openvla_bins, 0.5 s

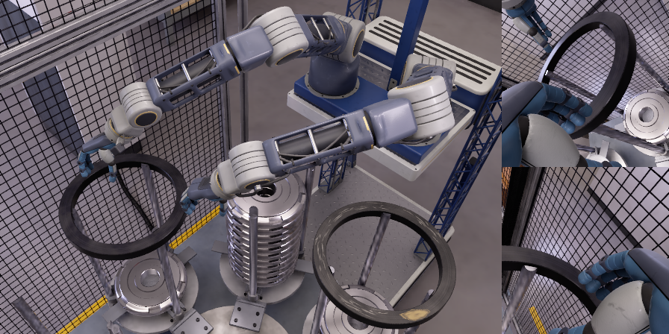R -348 17 1097, -8 85 51, -96 -20 19, 53, tips 12 7 105, 17 72 105, 4 72 105, -11 73 102. L -93 87 1037, 0 67 75, 94 25 -23, 53, tips 13 -7 104, 17 -72 105, 4 -72 105, -11 -72 102. Camera 1940, 0 -66 -75

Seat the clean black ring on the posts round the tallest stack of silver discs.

74 121 143 128 128 128 168 128 128 128 128 128 128 128 128 128 128 128 128 73 122 142 129 129 129 170 128 128 128 128 128 128 128 128 128 128 128 128
